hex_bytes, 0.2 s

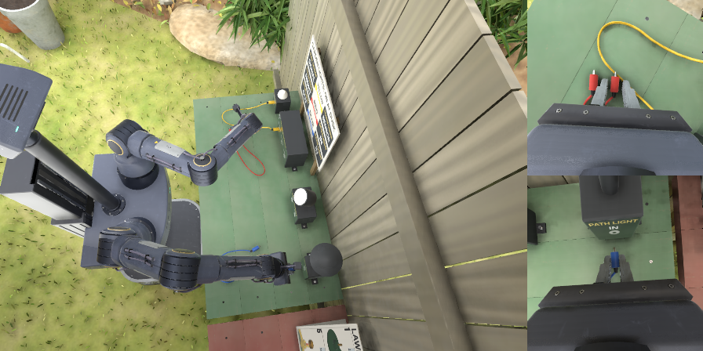R 162 1263 140, 50 86 7, 14 0 -99, 14. L -55 1299 785, -26 87 42, 85 0 53, 26. Base. Camera 1315, 4 92 39, 100 -5 0

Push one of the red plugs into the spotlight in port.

800800800800800800FFF801801805800800800FFF800800800
